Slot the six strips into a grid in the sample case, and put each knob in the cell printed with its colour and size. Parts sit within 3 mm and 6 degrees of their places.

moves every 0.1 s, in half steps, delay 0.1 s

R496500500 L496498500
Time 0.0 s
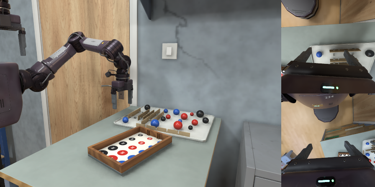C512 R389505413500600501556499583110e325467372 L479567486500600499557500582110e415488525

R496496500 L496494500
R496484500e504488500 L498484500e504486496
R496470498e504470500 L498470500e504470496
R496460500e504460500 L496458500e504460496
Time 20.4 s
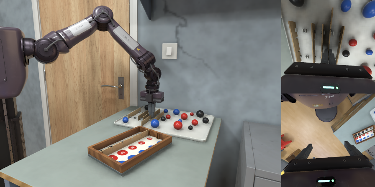C512 R378471386500600500590500544110e302433382 L516581485499600499590500455002e455462494

L496474502
L496460500
L494450494
L492444471500504500500
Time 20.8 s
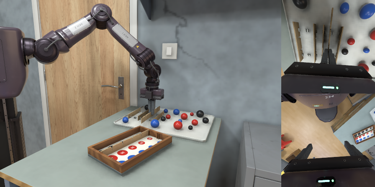C512 R378471386500600500590500544110e302433382 L516573485499600499590500455002e452457494

L488448445500506500500
L483466421500506500500
L479484404500508502500
L479494398500510502500
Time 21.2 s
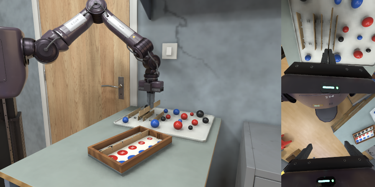C512 R378471386500600500590500544110e302433382 L513566471499600500588500452002e450453490

L481498396500510500500e518502465
L479500398500508500500
L477498398500508500500
L477498398498510500500
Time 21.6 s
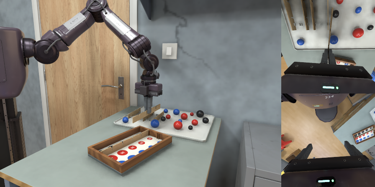C512 R378471386500600500590500544110e302433382 L508566445499600500583501445002e454454482

L477498398498510500500
L479498398500510500500e522508443
L479498396500510500500e519506435
L479500402498508500500e514508439
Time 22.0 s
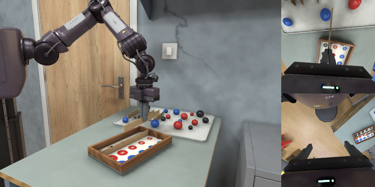C512 R378471386500600500590500544110e302433382 L503566421499600500579501438002e459456470

L480502414496508500500e512508445
L483504431496506502500
L486508447496504502500
L491512463498504502500
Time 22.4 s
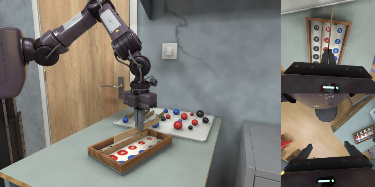C512 R378471386500600500590499544110e302433382 L500567406498600499576501435002e461457460

L494514476498504500500
L495512488496502500500
L496508498
hold
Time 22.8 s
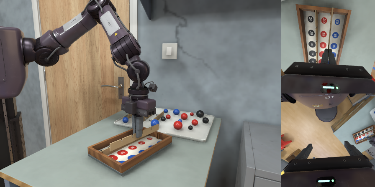C512 R378471386500600500590500544110e302433382 L499571402497600497575500434002e462459458

L498500502
hold
hold
L498502500
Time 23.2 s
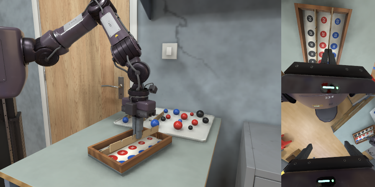C512 R378471386500600500590500544110e302433382 L499571402497600497575500434002e462460458

L498506500
L496508500
L498508502
L500506504
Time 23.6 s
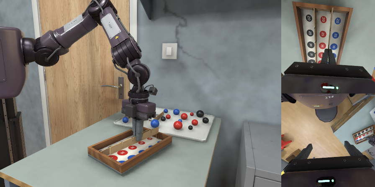C512 R378471386500600500590500544110e302433382 L499573401497600497575500434002e463461457

L500504506
L498504504502500498500
L498508502504500496500
L498512502504500496500
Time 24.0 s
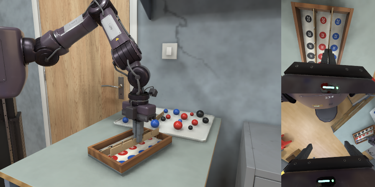C512 R378471386500600500590500544110e302433382 L500575402498600499575500433002e463461455

L498514500
L498514500
L496512500
L496510502
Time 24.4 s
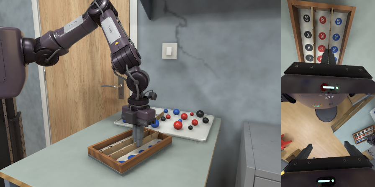C512 R378471386500600500590500544110e302433382 L499579402499600499575500433002e464463454

L496506502
hold
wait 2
L498498502500500500514
L498498500500500500510
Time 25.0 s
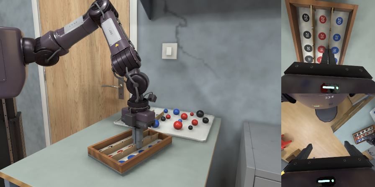C512 R378471386500600500590500544110e302433382 L499579402499600499575500434002e464464454

hold
hold
hold
hold
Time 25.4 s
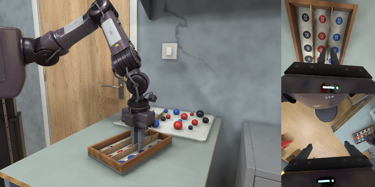C512 R378471386500600500590500544110e302433382 L500580401499600499575500434012e464464453

hold
hold
L498486502
L498470504
L499454512
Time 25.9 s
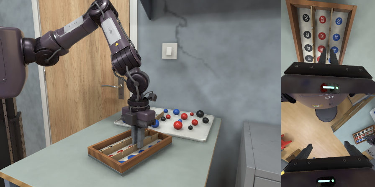C512 R378471386500600500590500544110e302433382 L500577402499600499575500434012e463462455

L502446524500496500505
L512452553500494500500
L521466580500494500500
L525484596502492500500e488490551
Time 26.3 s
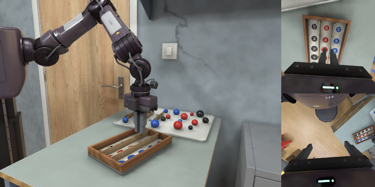C512 R378471386500600501590499544110e302433382 L504567415499600499578500437014e461458465

L527494600502492500505e489494547
L527496598500492500497e491498547
L525496596500492500500e491498543
L525498598502492500500e490498535
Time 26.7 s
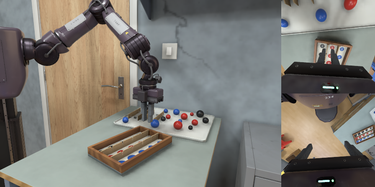C512 R378471386500600500590500544110e302433382 L510566435499600499581500441017e458456477

L527498600502492500500
L527498602500490498500
L527498600500490498500
L525498600502492500500
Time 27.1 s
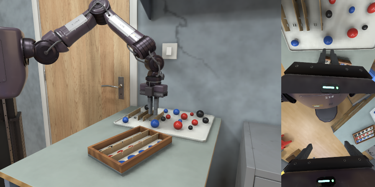C512 R378471386500600501590500544110e302433382 L517566457499600499585500447014e455456485

L527498598502492500500
L526500594500492500500
L522504584500494498500
L517508567500494498500
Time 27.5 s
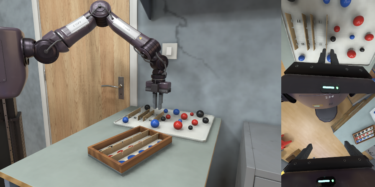C512 R378471386500600500590500544110e302433382 L524567477499600499588500452014e455458489

L511514551
L506518534500498500500
L503518520502498500500
L499514510
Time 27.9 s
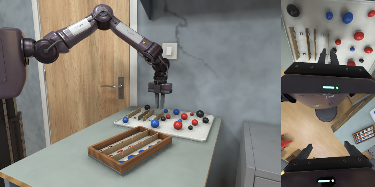C512 R378471386500600500590500544110e302433382 L526572486499600500589501454014e457462490

L498508504500498498500
L496504502
L498500502500500500500
L498498502
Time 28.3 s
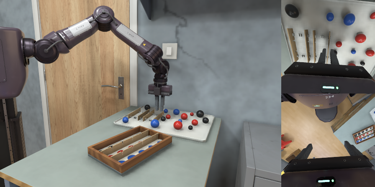C512 R378471386500600500590500544110e302433382 L526573486499600500589501455014e457463491

hold
hold
hold
L496508500
L496518500
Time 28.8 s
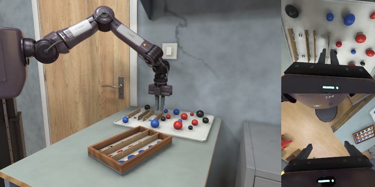C512 R378471386500600500590500544110e302433382 L526574486499600500589501455014e458463491

L498524500500498500500
L498524502
L496520502
L498514502
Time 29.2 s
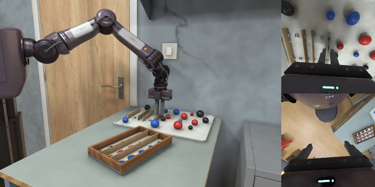C512 R378471386500600500590500544110e302433382 L526580486499600500589501455014e459467491

L496510502
L496504500
L498500500
hold
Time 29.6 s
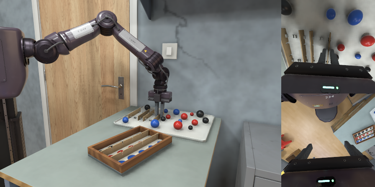C512 R378471386500600500590500544110e302433382 L526581486499600500590501455014e460468491

hold
L496498502500500500486
hold
hold
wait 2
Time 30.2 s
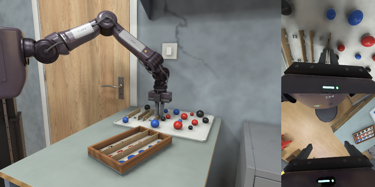C512 R378471386500600500590500544110e302433382 L526581486499600500589501455003e460468491

hold
hold
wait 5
L494486502
L494474502
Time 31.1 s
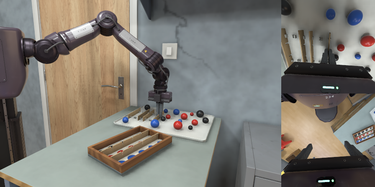C512 R378471386500600500590500544110e302433382 L526580486499600500589501455002e460467492

L494462502500500500500
L494454498500498500500
L492446477500488500500e487470489
L483446453500474500500e485470489
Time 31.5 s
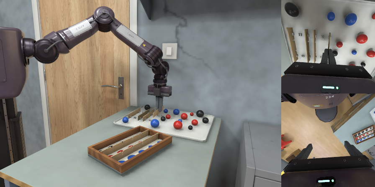C512 R378470387500600500590500544110e302433382 L525571484499600499591500459002e456461491

L475462430500460500500
L470480412500450500500
L470492406500446500500
L469498404500446502500
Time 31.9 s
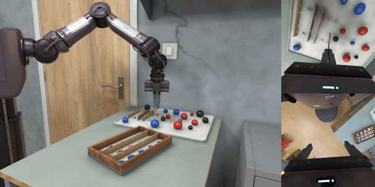C512 R378471386500600500590500544110e302433382 L519565466500600500600500494002e455459491

L469498404500446502500
L469498404500446500500
L469500404498446500500e525526482
L468500406498446500500
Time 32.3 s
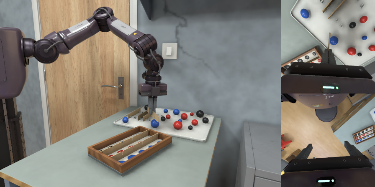C512 R378471386500600500590500544110e302433382 L513566444500600499593501536002e459464489

L470500412498450498500
L473502422496456498500
L476506438496464498500
L481512453496470498500
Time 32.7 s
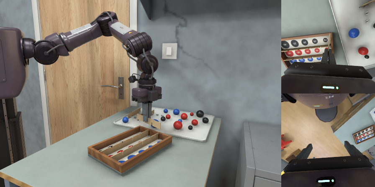C512 R378471386500600500590500544110e302433382 L507567426501600498576500565002e464470484

L488514467496478498500
L491516479496484498500
L495512490496490496500
L496508498496496496500
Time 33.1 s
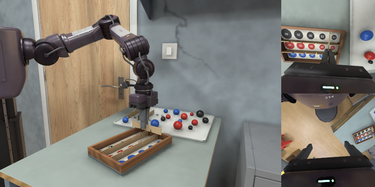C512 R378471386500600500590500544110e302433382 L505570421504600496567500575002e466474483

L496504502
L496500502
hold
hold
hold
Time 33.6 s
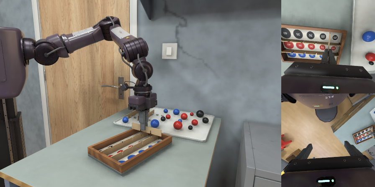C512 R378471386500600500590500544110e302433382 L505571421505600495566501575002e466474484

L498500502
L498506502
L496508500
L496508502
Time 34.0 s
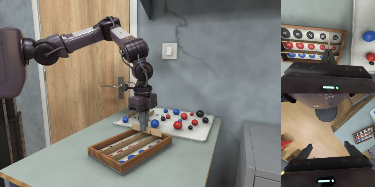C512 R378471386500600500590500544110e302433382 L505572421505600495566501575002e467475483

L496506504
L494504506502500500500
L494504504504500504500
L496506504507500509500
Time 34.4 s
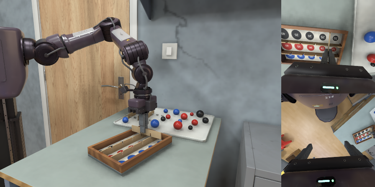C512 R378471386500600500590500544110e302433382 L505574421504600496566500575002e467475482

L496512504506500506500
L496516504
L496514502500500502500
L496514504
